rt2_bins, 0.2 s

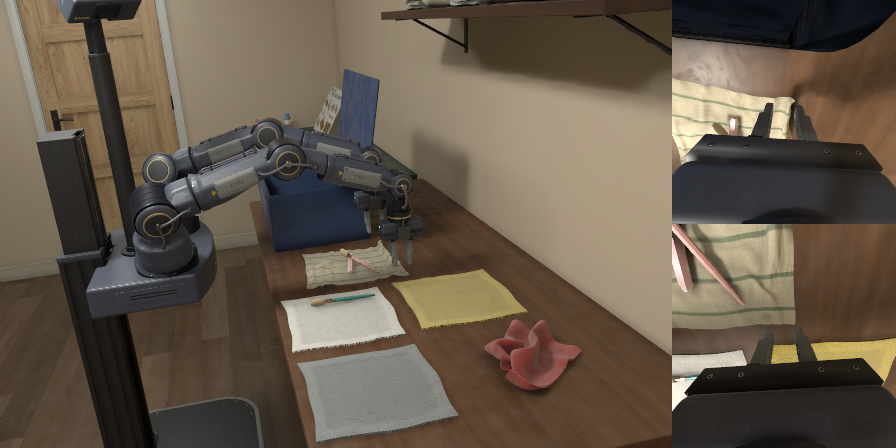R 685 -167 50, 1 0 -100, 100 -1 1, 30. L 676 78 65, 0 0 -100, 100 0 0, 30. Base. Camera 247 -1635 711, 17 93 -33, 98 -20 -8

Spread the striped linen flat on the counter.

0 117 129 145 128 129 129 186 102 124 148 128 128 128 185 128 128 128
